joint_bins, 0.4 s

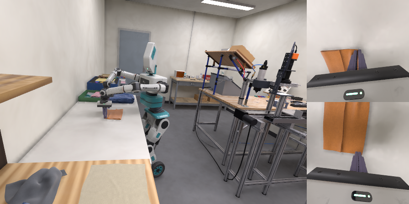R joints 107 33 -122 90 -67 66 -20, 482 -165 856, -8 11 -99, 91 -39 -12, 0. L joints 94 4 -116 47 -63 75 105, 577 55 836, -7 -7 -99, 92 -38 -4, 5. Torso joints 330. Base. Camera 953 1465 1455, -52 -80 -29, -85 52 9

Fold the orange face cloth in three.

128 128 128 128 128 128 128 72 128 128 128 128 128 128 128 13 128 128 128 128
